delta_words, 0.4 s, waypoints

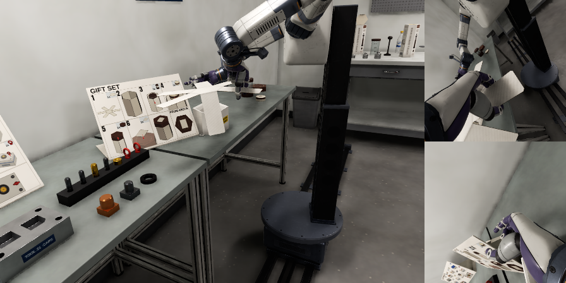R -122 281 1432, -82 0 -58, -50 50 70, 27, tips 15 18 124, 15 76 125, 6 43 74, -10 40 66, -21 39 60. L 88 259 1050, -4 99 13, -35 10 -93, 33, tips 15 -25 123, 24 -75 124, 6 -70 124, -10 -43 56, -22 -42 51. Base. Camera 1327, -2 39 92, 100 5 0

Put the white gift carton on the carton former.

R left 27 up 1 near 17 open 1t500500501i500500500m500500500r500500500l500500500 L right 0 close 15t503480495i499514498m500506498r500500500l501500501 B500500500
